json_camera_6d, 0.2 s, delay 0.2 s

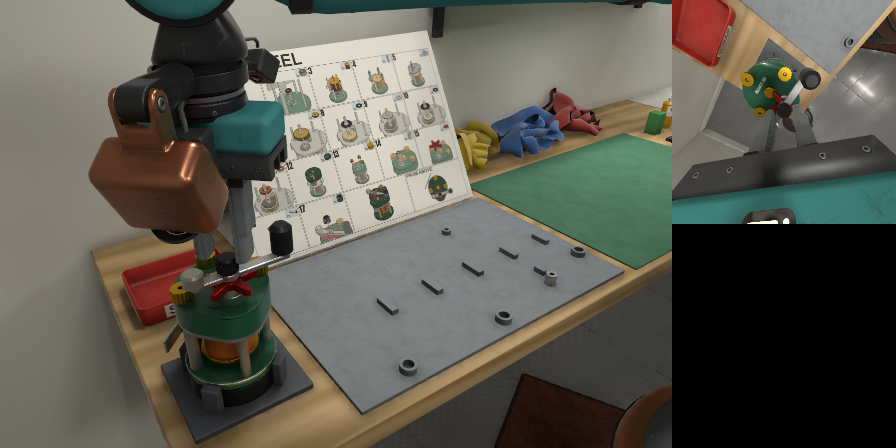R -96 18 442, 2 87 50, 98 7 -16, 25. Camera 409, -2 -87 -49
{"arm": {"position": [-0.096, 0.018, 0.442], "rotation": [0.177, -0.490, 0.854, 0.984, 0.074, -0.162], "gripper": 0.025}}

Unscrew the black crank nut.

{"arm": {"position": [-0.096, 0.018, 0.442], "rotation": [0.937, -0.183, 0.296, 0.348, 0.455, -0.820], "gripper": 0.025}}
